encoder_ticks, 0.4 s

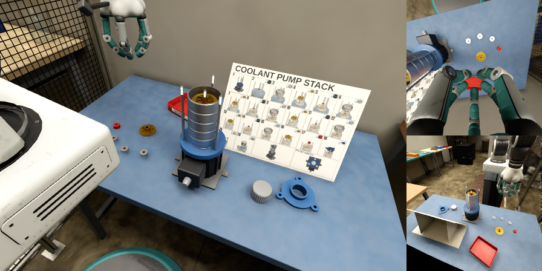R joints -19 11 123 1 46 -13, 461 141 346, 0 1 -100, 86 52 0, 27, tips 0 -22 147, 21 -7 147, 12 17 146, -12 18 146, -20 -7 146. Torso joints 804. Base. Camera 34 -304 584, 66 33 -68, 48 -88 3
1832,2171,3449,2054,2569,1905,27,0,-22,147,21,-7,147,12,17,146,-12,18,146,-20,-7,146,804,0,0,2048

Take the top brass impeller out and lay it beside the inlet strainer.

1986,2134,3488,2047,2572,1761,28,0,-22,146,21,-7,147,13,18,147,-13,18,146,-21,-7,147,804,0,0,2048
